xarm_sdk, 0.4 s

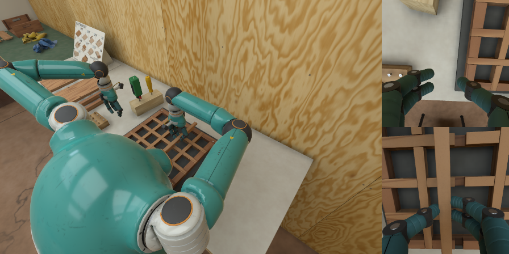R 376 110 80, -4 -4 -100, -2 100 -4, 12, tips 0 -15 145, 12 14 146, -12 13 146. L 262 428 141, 0 0 -100, 0 -100 0, 34, tips 0 26 145, 12 -25 146, -12 -25 147. Base. Camera -32 -346 794, 50 46 -73, 65 -76 -3
right.set_servo_cartesian([375.6, 110.0, 79.7, -177.6, -2.4, -178.9])
right.set_gripper_position(79)
right.move_thumb(0.0, -15.4, 144.7)
right.move_index(11.5, 13.6, 146.0)
right.move_middle(-11.5, 13.2, 146.3)
left.set_servo_cartesian([262.0, 428.4, 141.4, -179.8, 0.3, 0.1])
left.set_gripper_position(227)
left.move_thumb(0.0, 26.1, 145.2)
left.move_index(11.5, -24.6, 146.5)
left.move_middle(-11.5, -24.7, 146.7)
base.move(0.0, 0.0, 0.0)

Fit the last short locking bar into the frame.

right.set_servo_cartesian([374.6, 132.9, 62.7, -178.0, -2.1, -179.1])
right.set_gripper_position(0)
right.move_thumb(0.0, 10.2, 131.3)
right.move_index(11.5, -5.1, 137.3)
right.move_middle(-11.5, -8.7, 136.4)
left.set_servo_cartesian([261.9, 428.4, 141.4, -179.8, 0.2, 0.1])
left.move_thumb(0.0, 26.4, 145.3)
left.move_index(11.5, -24.7, 146.4)
left.move_middle(-11.5, -24.8, 146.6)
